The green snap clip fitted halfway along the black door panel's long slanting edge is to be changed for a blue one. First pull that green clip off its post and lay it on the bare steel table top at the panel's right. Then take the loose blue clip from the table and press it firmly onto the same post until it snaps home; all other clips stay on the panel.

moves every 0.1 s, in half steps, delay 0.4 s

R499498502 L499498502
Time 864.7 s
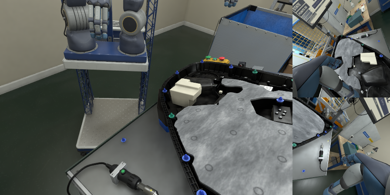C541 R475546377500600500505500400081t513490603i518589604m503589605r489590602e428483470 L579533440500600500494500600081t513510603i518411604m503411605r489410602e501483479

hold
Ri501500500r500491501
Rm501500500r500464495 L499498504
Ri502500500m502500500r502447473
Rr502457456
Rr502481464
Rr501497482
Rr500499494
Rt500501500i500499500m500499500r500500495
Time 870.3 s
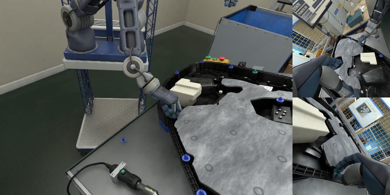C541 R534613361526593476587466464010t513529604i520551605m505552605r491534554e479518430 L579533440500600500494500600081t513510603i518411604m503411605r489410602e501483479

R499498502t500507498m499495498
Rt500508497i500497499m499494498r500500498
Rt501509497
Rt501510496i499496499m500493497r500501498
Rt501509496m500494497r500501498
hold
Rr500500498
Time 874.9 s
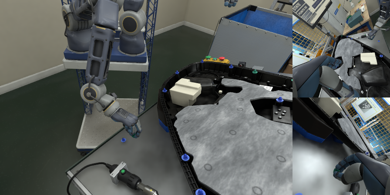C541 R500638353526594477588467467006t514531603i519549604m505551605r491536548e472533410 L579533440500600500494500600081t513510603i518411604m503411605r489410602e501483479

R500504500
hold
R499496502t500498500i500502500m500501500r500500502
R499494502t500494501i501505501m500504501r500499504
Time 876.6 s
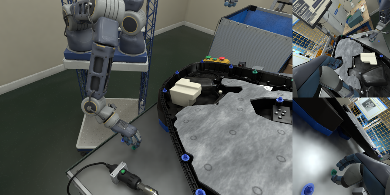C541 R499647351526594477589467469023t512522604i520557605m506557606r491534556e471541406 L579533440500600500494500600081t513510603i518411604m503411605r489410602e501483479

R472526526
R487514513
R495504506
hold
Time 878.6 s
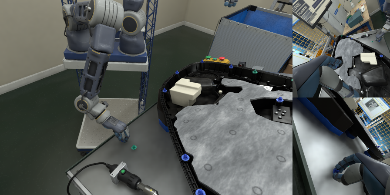C541 R489656361524595479590470468009t513528604i520549605m505549606r492534556e471545404 L579533440500600500494500600081t513510603i518411604m503411605r489410602e501483479

Rt501509497i499498498m500495497r500500497
R499498502t500507498i499501499m500497499
R499494502t500506498i499499499m500496498r500500497
R498492503t500505499r500500498
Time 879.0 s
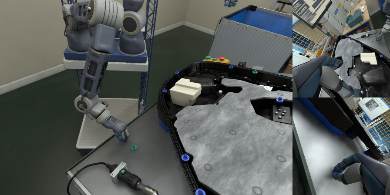C541 R489656361524595479590470468005t513528605i521544606m505548606r492534556e471545404 L579533440500600500494500600081t513510603i518411604m503411605r489410602e501483479

R498490503r500500498
hold
hold
Rr500501499
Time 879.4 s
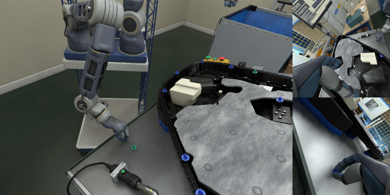C541 R489655361524595479590470468005t513530604i520546605m506548606r492534553e471545404 L579533440500600500494500600081t513510603i518411604m503411605r489410602e501483479

hold
R499494504
R497472508t500506498r500501499e503478512
R499446512500502500500e503454522
R506420515r500500499e497428536
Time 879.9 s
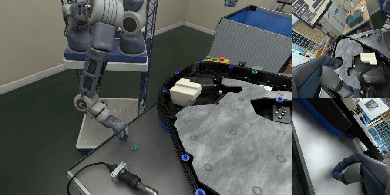C541 R489655362524595479590470468005t513529604i519546605m506548606r492534551e471544404 L579533440500600500494500600081t513510603i518411604m503411605r489410602e501483479

R513402515500502500500i500497499e492412547
R522394517e489408557
R529392515501502498500e488410561
R544400512
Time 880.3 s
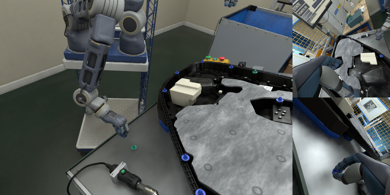C541 R489647363524595478590470467005t513530604i519546605m506548606r492536550e471539407 L579533440500600500494500600081t513510603i518411604m503411605r489410602e501483479

R561410507500502500500
R581428500500502500500
R595444492
R603458489500502500500e525496530
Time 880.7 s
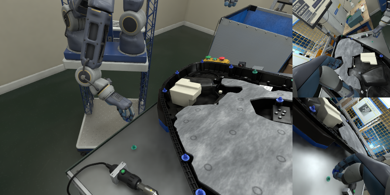C541 R494625366524595478589470466005t513530604i520546605m506548606r492535549e469520418 L579533440500600500494500600081t513510603i518411604m503411605r489410602e501483479

R604468487e531508522
R595482488501502498500e531518509
R581494487
R553508491
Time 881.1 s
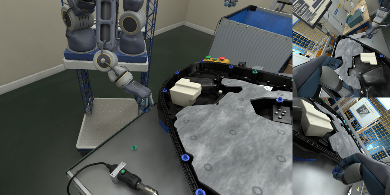C541 R512611365524595479589470465005t513530604i520546605m506548606r492535549e469510429 L579533440500600500494500600081t513510603i518411604m503411605r489410602e501483479

R525516494498502499500
R508512499
hold
Rt502506498
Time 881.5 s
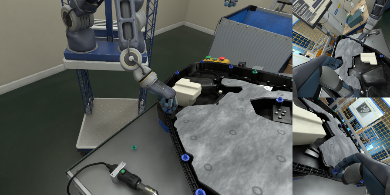C541 R531609362524595479588470464005t513530604i520546605m506548606r492535549e475513431 L579533440500600500494500600081t513510603i518411604m503411605r489410602e501483479

hold
hold
R496502502t501505499
R496506502
